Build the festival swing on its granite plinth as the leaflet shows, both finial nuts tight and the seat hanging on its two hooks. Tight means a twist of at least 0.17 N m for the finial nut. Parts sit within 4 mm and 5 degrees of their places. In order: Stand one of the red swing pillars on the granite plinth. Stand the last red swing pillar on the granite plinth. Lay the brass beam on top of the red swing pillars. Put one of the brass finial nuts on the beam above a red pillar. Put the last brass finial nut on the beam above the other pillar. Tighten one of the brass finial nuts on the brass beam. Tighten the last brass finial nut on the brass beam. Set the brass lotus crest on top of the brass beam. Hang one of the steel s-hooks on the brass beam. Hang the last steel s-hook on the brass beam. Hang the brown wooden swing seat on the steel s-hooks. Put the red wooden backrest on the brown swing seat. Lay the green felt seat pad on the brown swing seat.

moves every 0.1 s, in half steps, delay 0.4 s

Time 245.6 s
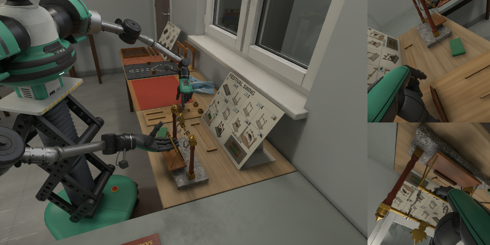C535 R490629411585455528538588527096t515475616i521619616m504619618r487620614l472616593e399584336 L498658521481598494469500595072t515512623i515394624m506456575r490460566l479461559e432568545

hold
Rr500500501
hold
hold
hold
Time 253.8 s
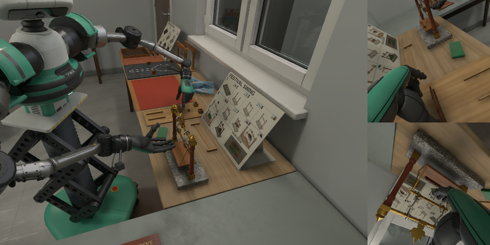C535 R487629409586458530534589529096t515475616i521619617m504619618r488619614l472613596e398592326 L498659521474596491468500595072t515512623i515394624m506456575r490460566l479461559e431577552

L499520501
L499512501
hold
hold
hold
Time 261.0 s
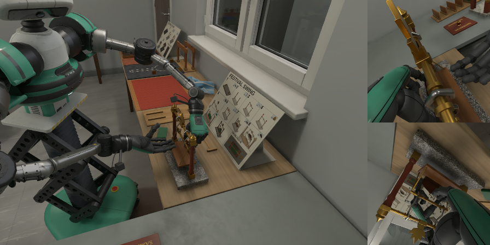C535 R487629409586458530534589529096t515475616i521619617m504619618r488619614l472613596e398592326 L509653423475597493468499595062t515505625i515401626m506455563r490457556l478458551e457580503

Lt500501500i500498500
Lt500502500i500498500
Lt500502500i500498500
Lt500504499i500496499m500501504r500502504l500501503
Lm500501506r500501504
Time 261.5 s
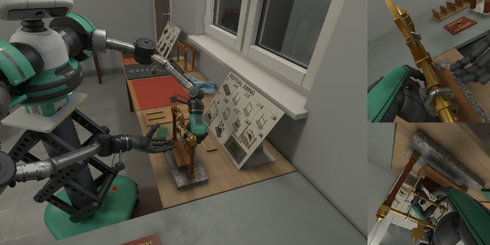C535 R487629409586458530534589529096t515475616i521619617m504619618r488619614l472613596e398592326 L509654423475597493468499595065t515507624i515399625m506455563r490457556l478458551e457580503

Lm500500506r500502507l501502506
Lm500500506r500500504l501501504
Lm500500505r500500504l500500503
Lm500501504r500500502l500500502
Lr500500502
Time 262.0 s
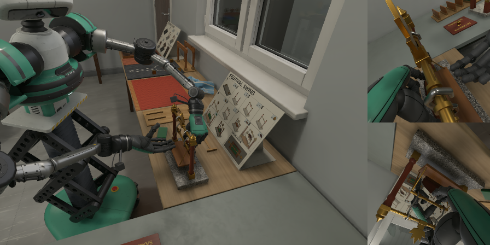C535 R487629409586458530534589529096t515475616i521619617m504619618r488619614l472613596e398592326 L509654423475597493468499595071t515512623i515395624m506456568r490459560l478460554e457580503

Lm500500501
Lr500500501l501500501
Lr500501501
hold
Lr500501501
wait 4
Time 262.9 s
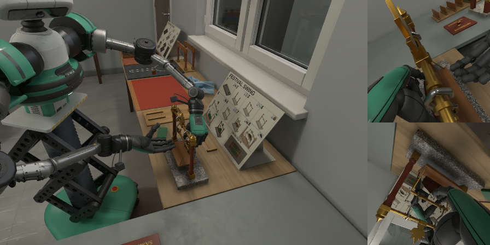C535 R487629409586458530534589529096t515475616i521619617m504619618r488619614l472613596e398592326 L509654423475597493468499595071t515512623i515395624m506456574r490460566l479460559e457580503

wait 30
L503492500
L504476502
L511464503
L522458509
L528460510
L529468508
L522480507
hold
L501498501
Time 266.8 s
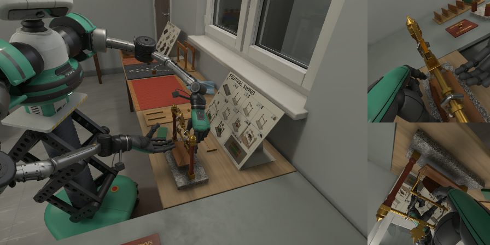C535 R487629409586458530534589529096t515475616i521619617m504619618r488619614l472613596e398592326 L511647424475597493468499595071t515512623i515395624m506456574r490460566l479460559e458577504

hold
hold
Ri500499500m500499500
Rt500503502i498496503m500483503r500491503l499501499
Rt501507505i496492505m500447492r500457502l501481510
Rt500510506i495490506m501433470r501428478l504446506
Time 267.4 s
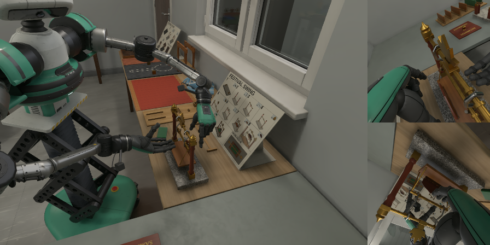C535 R487629409586458530534589529096t515475616i521619617m504619618r488619614l472613596e398592326 L516643426475597493468499595071t515512623i515395624m506456574r490460566l479460559e458576501

Rt502511505m502448457r502436453l506430477
Rt499507503i498494503m502477470l504449453
Rm501495487l501482461
Rm500499493r501499491l501500482
Rr501500495l501500497
R494504505506500503500m500499497r500501497l501500498
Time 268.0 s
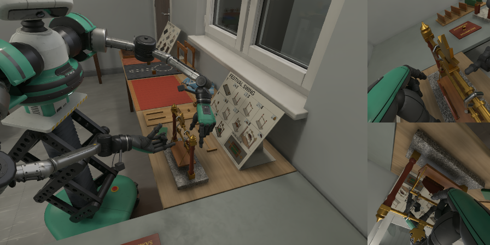C535 R487629409586458530534589529080t516484622i516609622m505550591r489548594l477557602e398592326 L516643426475597493468499595071t515512623i515395624m506456574r490460566l479460559e458576501

R482510516512502508500r500500498l500500498
R472516531523504514500
R464522544533508521500
R464522555540510529500
R466520564544512533500
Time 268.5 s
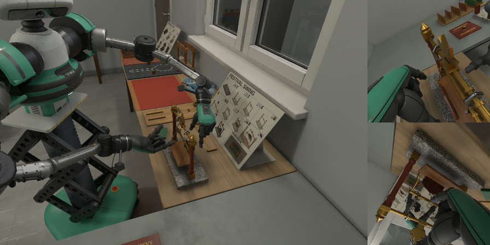C535 R486630410586458528533589531071t515488623i515604624m506544574r490540567l479539562e398593326 L516643426475597493468499595071t515512623i515395624m506456574r490460566l479460559e458576501

R473516571545512537500
R478514574544512539500
R484510574542514540500e533532548
R490510575541514541500
R495512575539514543500
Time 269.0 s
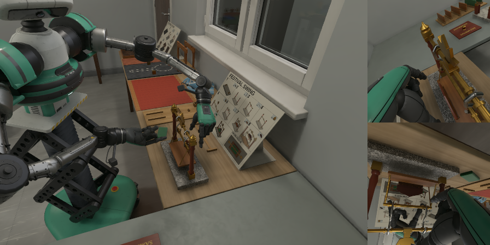C535 R478636423596474508516580558071t515488623i515604624m506544574r490540566l478539560e401603334 L516643426475597493468499595071t515512623i515395624m506456574r490460566l479460559e458576501

R498514575539514543500
R498516575539514543500
R498520572538514544500
R498526569538514544500
R497530568538514544500
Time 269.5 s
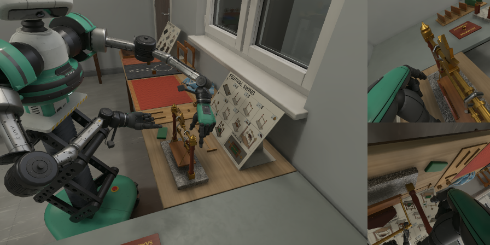C535 R475641443599512492500554584071t515488623i515604624m506544574r490540566l478539560e409612349 L516643426475597493468499595071t515512623i515395624m506456574r490460566l479460559e458576501

R495536562536514543500
R493540558535514541500
R492544545530512535500
R493546534523508525500
R496546520514504515500
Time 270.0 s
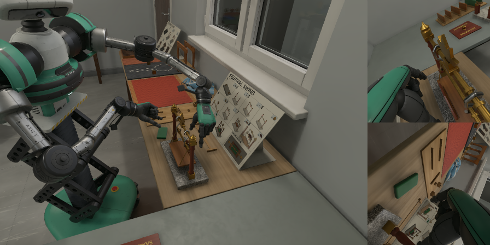C535 R474650462584554491497521598071t515488623i515604624m506544574r490540566l478539560e411619364 L516643426475597493468499595071t515512623i515395624m506456574r490460566l479460559e458576501

R498542507
R499528501
hold
hold
hold
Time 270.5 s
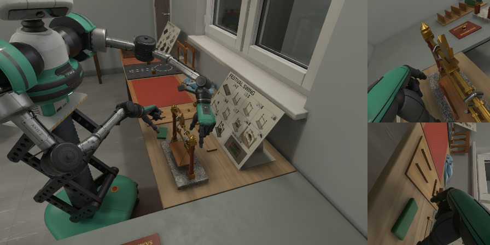C535 R472662471568574497503501600071t515488623i515604624m506544574r490540566l478539560e409623371 L516643426475597493468499595071t515512623i515395624m506456574r490460566l479460559e458576501

hold
R500516500
R500532500
R500536500
R500528500
R497516500
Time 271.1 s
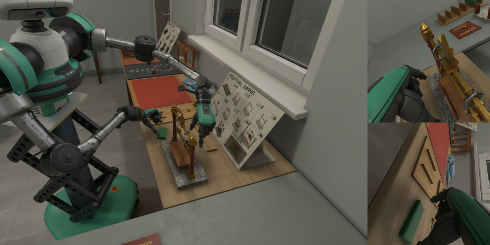C535 R472665471568574498503500600071t515488623i515604624m506544574r490540566l478539560e408624371 L516643426475597493468499595071t515512623i515395624m506456574r490460566l479460559e458576501

hold
hold
hold
hold
Rt500505502i499497501
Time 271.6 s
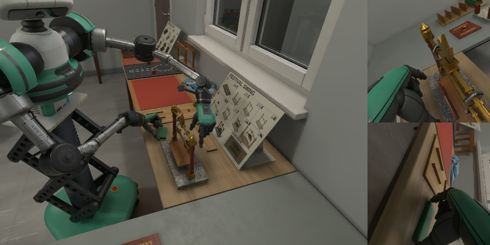C535 R472673471568574498503500600071t515488623i515604624m506544574r490540566l478539560e406625373 L516643426475597493468499595071t515512623i515395624m506456574r490460566l479460559e458576501

Rt500510501i499492501
Rt500508501i500493501
Rt500506501i500495501m500500499r500500499l501500499
Rt500508502i500492502m500500497r500500497l501500497
Rt500511503i500490503
Rm500500497r500500497l501500497
Rt501512501i501488502m500500497r500500497l501500497
R500502500500502500500m500500497
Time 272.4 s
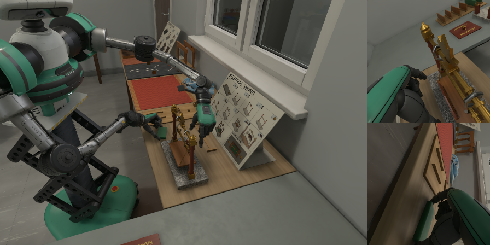C535 R472673471568574498503500600061t515495624i515598625m506544574r490540566l479539560e406625373 L516643426475597493468499595071t515512623i515395624m506456574r490460566l479460559e458576501

Rm500500497r500500497l500500498
R500500500m500500497r500501497l500500498
R500496500
R500482500t500512502m500500497r500501498l500501498
R500468500
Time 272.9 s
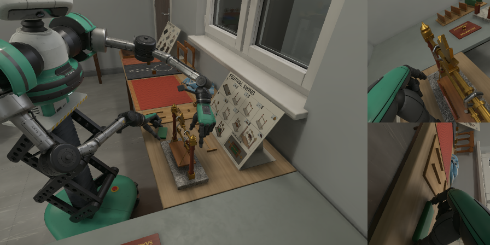C535 R472673471568574498503500600060t515496625i515597626m506544569r490540561l479539555e405625373 L516643426475597493468499595071t515512623i515395624m506456574r490460566l479460559e458576501

R500464500m500500497r500501498e516490491
R500470500
R500482500m500501498r499501499l500501499
hold
hold
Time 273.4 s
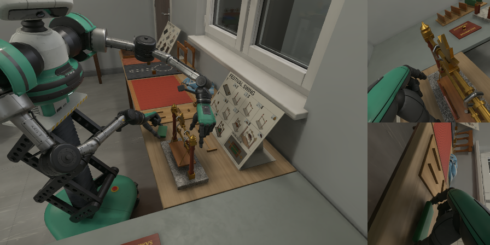C535 R472668471568573497504500600060t515496625i515597626m506544565r490541558l479540552e407624372 L516643426475597493468499595071t515512623i515395624m506456574r490460566l479460559e458576501

Ri500490501r500502499l500501499
R500498497501498501500
R495490483500494503500
R493478466500490506500
R491466443498482510500
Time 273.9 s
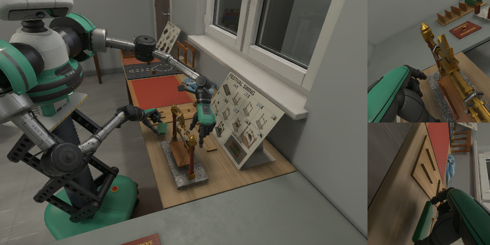C535 R472665471568574497504500600060t515496625i515597626m506545562r490542556l478541551e408624371 L516643426475597493468499595071t515512623i515395624m506456574r490460566l479460559e458576501

R489458423498476513500
R488458407498472513500
R489462396497468514500
R495470391497470511500
R503478388498474507500
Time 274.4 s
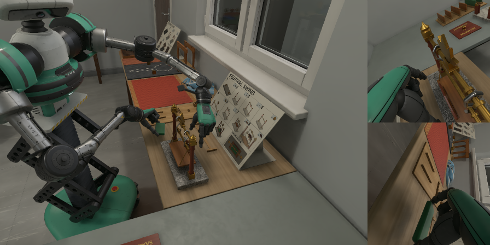C535 R470659460563578505491501600060t515496625i515597626m506545562r490543556l478542551e412615356 L516643426475597493468499595071t515512623i515395624m506456574r490460566l479460559e458576501

R516488390503482500500
R530494394505490493500
R535498405505496490500
R536498421505500490500
R538502446505504493500
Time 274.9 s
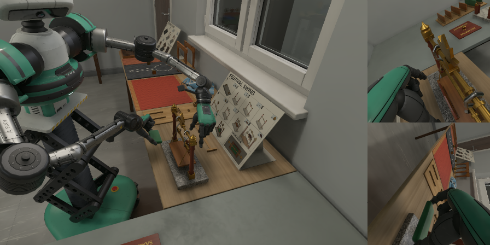C535 R469652432555581518467501595060t515496625i515597626m506545562r490543556l478542551e409593333 L516643426475597493468499595071t515512623i515395624m506456574r490460566l479460559e458576501

R541504471503504494500
R546506493502502496500
R548510511
R543508515
R534506510
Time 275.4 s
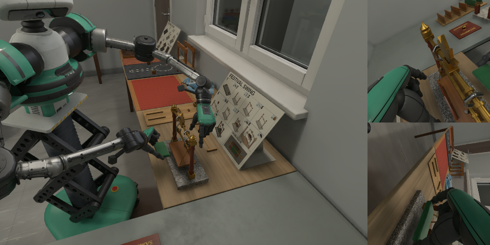C535 R478652415561576522467499594060t515496625i515597626m506545562r490543556l478542551e401590327 L516643425475597493468499595071t515512623i515395624m506456574r490460566l479460559e458576501

R518504505
hold
hold
hold
hold
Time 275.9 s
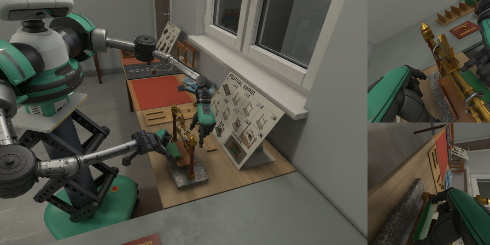C535 R489654417562575522468499595060t515496625i515597626m506545562r490543556l478542551e408594333 L516643426475597493468499595071t515512623i515395624m506456574r490460566l479460559e458576501

R513500505
R526502511497502500500
R533504513e529498522
R532506511
R521508508
R510512505
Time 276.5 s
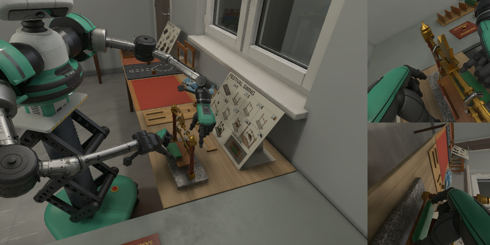C535 R491654417562575522468499595060t515496625i515597626m506545562r490543556l478542551e410595335 L516642426475597493468499595071t515512623i515395624m506456574r490460566l479460559e458576501

hold
L500498500
hold
hold
R499502499
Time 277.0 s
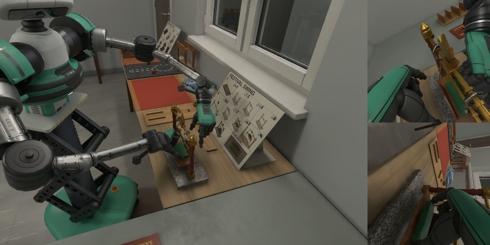C535 R497656420562576521468500595060t515496625i515597626m506545562r490543556l478542551e414596339 L516643426475597493468499595071t515512623i515395624m506456574r490460566l479460559e458576501

hold
hold
hold
Rt501508501i500492502
Rt500503501i500497501
Rt500499500i500501500
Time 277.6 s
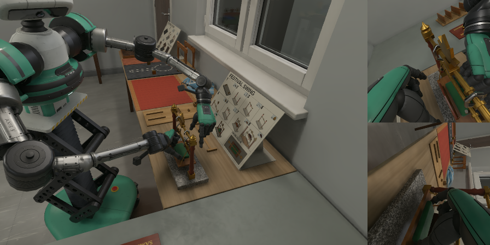C535 R497657419562576520468500595059t515496625i515597626m506545562r490543556l478542551e414596338 L516642426475597493468499595071t515512623i515395624m506456574r490460566l479460559e458576501

Rt500499500
Rt500499500i500502500
Rt500498500i500502500
Rt500497499i500503499
hold
